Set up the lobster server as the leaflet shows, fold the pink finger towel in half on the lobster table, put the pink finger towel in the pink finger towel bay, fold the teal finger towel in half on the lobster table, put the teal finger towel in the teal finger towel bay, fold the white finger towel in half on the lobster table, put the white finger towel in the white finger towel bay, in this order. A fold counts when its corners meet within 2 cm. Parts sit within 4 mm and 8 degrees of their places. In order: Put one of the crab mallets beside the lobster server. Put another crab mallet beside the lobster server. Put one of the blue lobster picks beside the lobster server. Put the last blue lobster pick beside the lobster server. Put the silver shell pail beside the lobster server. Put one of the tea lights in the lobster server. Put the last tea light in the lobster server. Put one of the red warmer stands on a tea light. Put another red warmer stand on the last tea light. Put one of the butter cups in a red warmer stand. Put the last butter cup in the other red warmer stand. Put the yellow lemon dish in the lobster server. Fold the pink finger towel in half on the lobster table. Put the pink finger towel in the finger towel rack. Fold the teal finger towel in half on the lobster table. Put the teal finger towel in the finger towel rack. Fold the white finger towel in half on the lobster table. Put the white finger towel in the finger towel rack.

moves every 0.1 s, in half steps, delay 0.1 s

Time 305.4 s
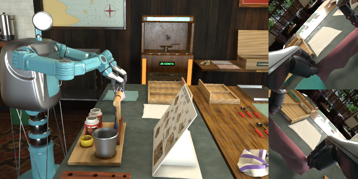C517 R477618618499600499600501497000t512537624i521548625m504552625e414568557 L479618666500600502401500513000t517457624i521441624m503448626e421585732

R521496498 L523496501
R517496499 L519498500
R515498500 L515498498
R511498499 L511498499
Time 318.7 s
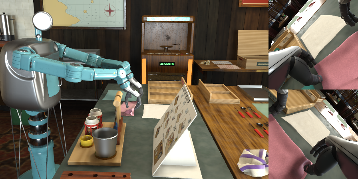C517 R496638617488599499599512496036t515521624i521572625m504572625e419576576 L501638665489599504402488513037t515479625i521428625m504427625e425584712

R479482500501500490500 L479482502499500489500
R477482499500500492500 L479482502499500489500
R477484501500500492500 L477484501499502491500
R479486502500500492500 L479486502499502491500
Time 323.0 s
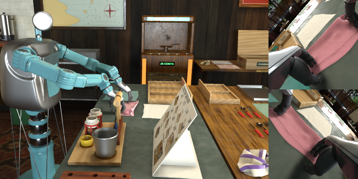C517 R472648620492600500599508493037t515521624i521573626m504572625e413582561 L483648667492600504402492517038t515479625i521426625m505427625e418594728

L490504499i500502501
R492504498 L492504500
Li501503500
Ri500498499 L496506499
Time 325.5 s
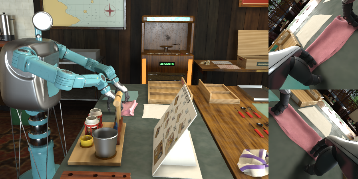C517 R469648619492600499599508493036t515521624i521572625m504572625e412582559 L478648667492600504402492517037t515479625i521428625m505427625e417596731

hold
Ri500500501 Li501502499
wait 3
L500504500i499500500m499500500
Rm500500499
R498502499i499500500 L500502500
R498496499 L500496500i500499501
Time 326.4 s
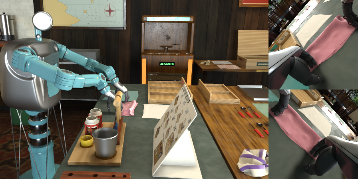C517 R469647619492600500599508493036t515521624i521572626m504572625e412582558 L478648667492600504402492517036t515479625i521429625m504428625e417596731

R500488500 L500490500
R502480501 L500482500
R506474500i501500500m500500501 L504476499
R513470498501500498500 L508472500499500497500
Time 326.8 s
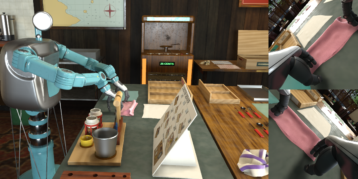C517 R469644619491600499599509493036t515521624i521572626m504572625e412580558 L478644667492600504402491517037t515479625i521428626m504428625e417594731

R524472497 L513472498
R530476499499500496500 L519474500499500496500
R534480500499500496500 L523478499499500496500
R534482500499500496500 L525480499499500496500
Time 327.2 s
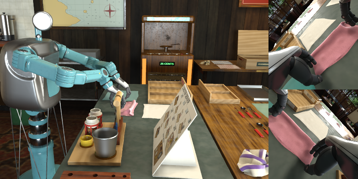C517 R475638619494600499600506493036t515521624i521572626m504572626e413578559 L482639667495600503402494517037t515479625i521428626m504428625e419592730

R534482498500500494500 L526480498499500496500
R534482498500500494500 L526480498500500494500
R532484499500500494500e509486513 L525482499500500494500
R527486500 L521486500499500496500
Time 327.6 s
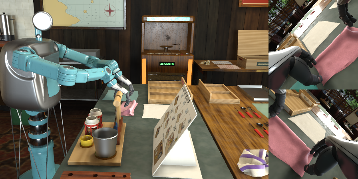C517 R482635618498600499600502493036t515521624i521572626m504572626e415576562 L487635666498600503402498517037t515479625i521428626m504428625e420590728

R521490498499500498500 L516488501499500498500
R517492499499500498500 L511490499499500498500
R511494499 L506494500
R504498499501500498500
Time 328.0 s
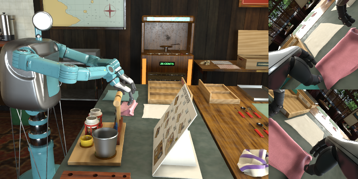C517 R486633618499600498600501493036t515521624i521572626m504572626e416575564 L490633666500600502402500517037t515479625i521428626m504428625e421589728

R500500500 L502500501
hold
R500500500
Rt500498500i500503500m500502500 Lt500502500i500498500m500498500
R502502501t500493500i500508500m500508500 L501504498t500507500i500492500m500492500
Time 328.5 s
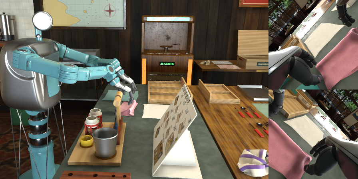C517 R486633618500600499600500493036t515521624i521572626m504572626e416575563 L490633666500600502402500517037t515479625i521428626m504428625e421589728

R502506501t500487500i500513500m500513500 L503506497t500512500i500488500m501488500
R503510503500498500500t500488500i500512500m500512500 L507510498
R505514504 L509512499501502498500m500495500
R506518506 L511516497
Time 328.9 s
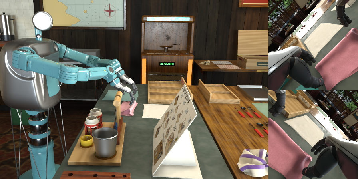C517 R487634618500600499600500494061t515509624i521586626m504585626e416576564 L491634666500600502402500517059t515490625i521416626m504416625e421589726

R506520506 L514518496
R507520504t500499500 L514520496
R507522504500498500500 L514520494
R506522506 L514520496499500498500
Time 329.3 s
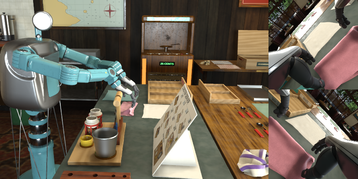C517 R488638619500600499600500494065t515506624i522587626m504587626e416578567 L494638665501600502402500518061t515491625i521416626m504416625e421590723

R503522505 L512520495499502498500
R499522504 L507522498
R497522503 L501524498
R495518503 L496522499
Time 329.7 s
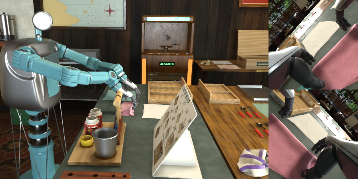C517 R489643620500600499600500495066t515506624i522587626m504587626e416581569 L496643664502600502402501519061t515491625i521416626m504416625e420592721

R493516502 L494520500
R494514500 L494514500
R494512500 L494512500
R496508501 L496510501
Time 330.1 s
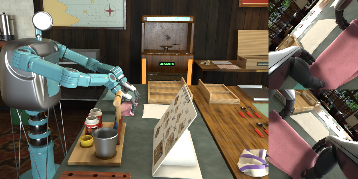C517 R487647621500600499600500494066t515506624i522587626m504587626e416582569 L495646664502600502402501519061t515491625i521416626m504416625e420594722

R496504501
R498502499 L498502499
Le503494503
hold
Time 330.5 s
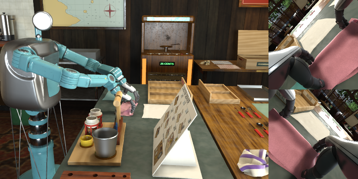C517 R487647621500600499600500494066t515506624i522587626m504587626e415583568 L494648664502600502402501519061t515491625i521416626m504416625e420594722

hold
hold
R500502500 L500502500
R500504500 L500504500
R499506502 L500506500
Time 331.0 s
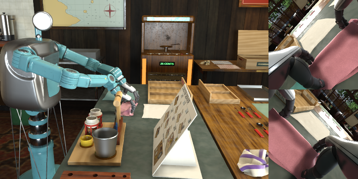C517 R487648621500600499600500494066t515506624i522587626m504587626e415583568 L494648664502600502402501519061t515491625i521416626m504416625e420594722

R499508502 L500508500
R500508500 L500508500
R500510500 L499510502
hold
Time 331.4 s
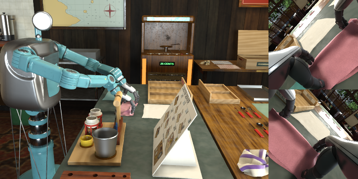C517 R487648621500600499600500494066t515506624i521587626m504587626e415583569 L494648664502600501402502519061t515492625i521416626m504416625e420594722

Ri499500499m500501499 Lt501499499
Rt501501500
hold
Ri500501500m501501500 Lm501499500
hold
Lt501499501
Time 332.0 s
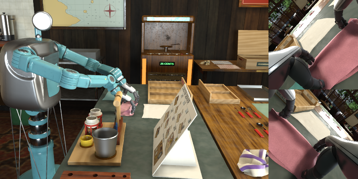C517 R487648621500600499600500495066t514506624i521588625m505588625e415583569 L494648664502600501402502519062t515492624i521416626m505415625e420594722

Rt502501501m500500501
Li500499500
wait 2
Ri500498500m500499500 Lm499500501
Rt501505500i500494501m500498500
R500508500499500502500t501511499i500491500m500496499
Rt501513500i500492500m500495500 L502510501499500502500t501499500
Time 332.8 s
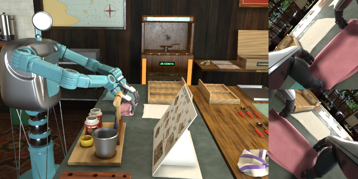C517 R487648621499600499600501495062t515508625i521584626m504586625e416583569 L494648664502600501402501519062t515492624i521415626m504415626e420594722

R501510498t501510500m500495500
Ri500494500m500495500 L499510502501500502500
R501510498499500502500t501504500 L499510502t501498500
Rt500503500 Lm500499500
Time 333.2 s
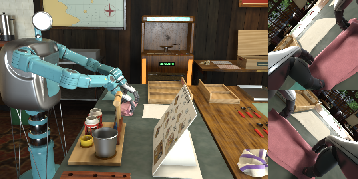C517 R487648621499600499600501495051t515514625i521579625m505581625e416583569 L494648664501600502402501520062t515491624i521415626m504416625e420594721

Rt500502499m500498500
Lm500498500
Rt500501500
Li500501499
hold
R494510498t501504500i500496500m500497500 L498510501t500494500i500505500m500505501
R492510500t501510499i500492499m500495500 L496510501t500489500i500510500m500511500
R488510498t501515497i500488498m500494499 L493510502t500488500i500513500m500512500
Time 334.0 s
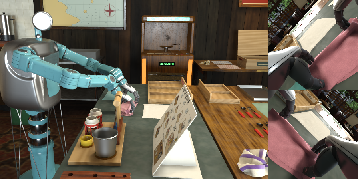C517 R487648621499600499600501495047t515516624i521579626m505578625e415583569 L494648664501600502402501519058t515490624i521418625m504416625e420594721

R485512500t501515497i500487498m500494499 L491510503t500489500i500512500m500499500
R485510500t501512498i500490499m500494499 L488512505t500489500i500504500
R488508498t501508499i500493499m500494500 L488512505t500490500i500504500
R488510498t500506499i500493499m500495500 L491510503t501499499i500502500m500503500
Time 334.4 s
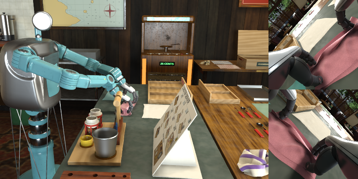C517 R484649621499600499600501495022t516531622i521567624m505570624e415584567 L492648664501600502402500519041t515479625i521429625m504418625e419595723

R487510500t500505499i500493499m500495500 L492510504t501494498i500507499m500508499
R487510500t500505499i500493499m500496500 L493512504t501489497i500510498m500511499
R488510498i500493499m500496500 L493510504t501488497i500510498m500509499
Rt500504500i500494499m500497500 Lt501490498i499508498m500506500
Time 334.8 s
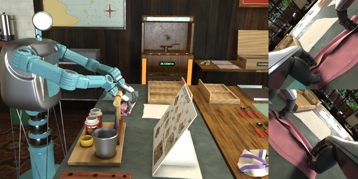C517 R482649621499600499600501495010t516537621i521561624m505565624e414584566 L491648665501600502402501520025t515471623i521437624m504425624e419595724

Rt500501500m500497500 Lt501493499i499506499m500505500
R496510499t499498501i500498500 L498508501i500505499
Rt499496502i500499501m499500501 Lt500496499i500504499m500505500
Rt499495502i500500501 Lt500496499i500505499m500505500
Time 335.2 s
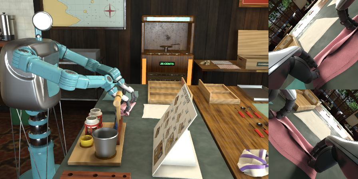C517 R482649621499600499600501495007t516538621i521559624m505561624e414584566 L491649665501600502402501519012t516463621i521443623m504430624e419595724

Rt499495502i500501501 Lt500499500i500503500m500503500
Rm500500501 Lt499501501i500501501
Rt500495502 Lt499503502m500501501
Li500500501
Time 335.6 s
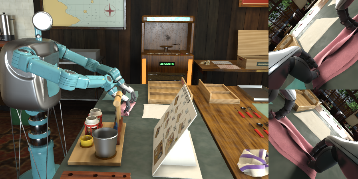C517 R482649621499600499600501495010t516536623i521559624m504562624e414584566 L491649665501600502402501519011t516464622i521444624m504432624e419595724

Lt499503501i500499501
Ri500501501 L497510503
R492514500t499488502i500509502m500508502 L495510503t499510502i500491502m500495501
R488514498t499475502i500523502m500522502 L491510503t499522502i501477502m500485501
R484514499t500467501i500531501m500527501 L488510505t500529501i500469501m500480501
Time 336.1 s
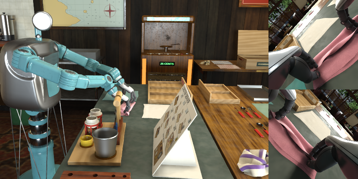C517 R482648621499600499600501495016t515532624i521562625m504565625e414584566 L490648665501600502402501520019t515469624i521441625m504430625e418595725

R484514499t500469500i500531499m500524500 L488512505t500527500i500470499m500480500
R484516497500500500500t500479498i501527497m500523498 L488512505t501521498i500475497m500484499
R487514496t500493499i501521497m500518498 L488512505t501513498i500481497m500488499
R486512498t500499500i501513498m500516499 L488510505t500508498
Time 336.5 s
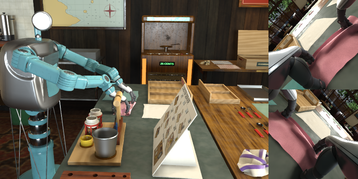C517 R478649622500600499600499495079t515498624i521596625m504590624e413585563 L487648665501600501402501520076t515499624i521407624m504411624e417596727

R486510498t500502501m500513500 L488508505t500501500i500503501m500493501
R486508498i500496501 L488508505t500495501i500507502
R484508499i500491502m500503501 L488508505t500494501i500507502
R485510500i500491502m500498501 L489508503t500495501m500500501
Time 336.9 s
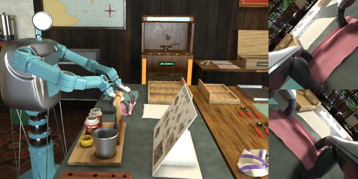C517 R475649622500600499600500495084t515503625i521601624m504604624e412585562 L485649666502600502402501520082t515501624i521407625m504403624e416597729

R488510498t500496499i500494501m500495501 L491508503i500502500m500503501
R490508499t500496499i500495501m500492501 Li500502500m500506501
Ri500495501m500491501 L495510503i500502500m500508501
Rt500499500i500495501m500489501 Lm499509501
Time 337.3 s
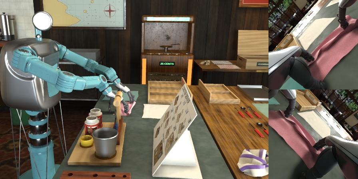C517 R474649622500600499600500495085t515499624i521596625m504603624e412585561 L484648666502600501402502519078t515497625i521408625m504401625e416597730

Rt500501500i500495500m500489501 Li501502500m499510501
Rm500490501 Lm500511501
Rm500491501 Li501500500m500511500
R496510499 Li500499500m500511500
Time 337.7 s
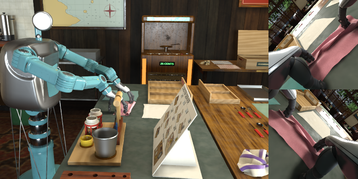C517 R474649622501600499600499495079t515500624i521592625m504596625e412585561 L484648666502600501402502520075t515497625i522410625m504405625e416597730

Rm500492500 Lm500510500
Ri500502500
Rm499492501 Lm500508500
Ri500503500 Lm500507500
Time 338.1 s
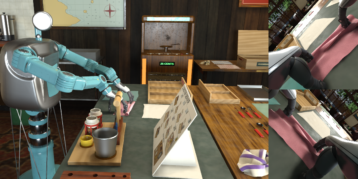C517 R474649622501600499600499495078t515500624i521592625m504594625e412585561 L484648666502600501402502520073t515497625i522409625m504411625e416597730

hold
Lm500505501
hold
Lm501504501
Rm500494500
R496508499 L497508501m501503500
R496502499 L497502501
R496494499 L496492501m500502500
R498484499501500504500 L498480501499498502500
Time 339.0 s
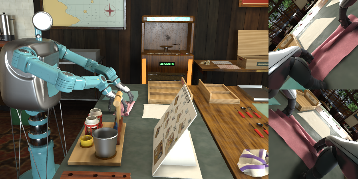C517 R473648622500600499600500495077t515500624i521594625m504590625e412585561 L484648666501600502402501519072t515497625i522409625m505412625e416597730

R498474499m500501500 L498470499499498502500m500499500
R498472499499500504500m500505500 L492470500501498504500m500497500
R494476500498500506500m500505500 L485476500503500505500m500496500
R485482500500500508500m500504500 L477486501502500507500
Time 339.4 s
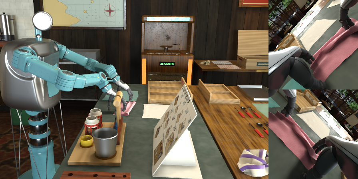C517 R473643621498600498600502495077t515500624i521594625m504591625e413582560 L482642666499600502402499518072t515497625i522409625m505411625e417595731

R479492500501500509500 L472496502501500509500
R478502497501500511500 L470504501501500509500
R482512499501500509500 L473512498501500509500
R487522500 L482522499
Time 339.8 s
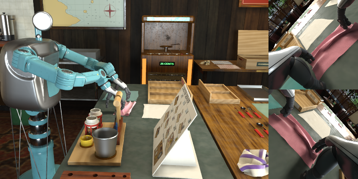C517 R468642621491600499599509495079t515500624i521594625m504594625e412582559 L476642667494600503402493518073t515497625i522409625m505409625e416595732

R494526500499500502500 L490528499
R498524501 L496526501
R499518502i500499500e501502504 L498522499
R500514500 L500516500
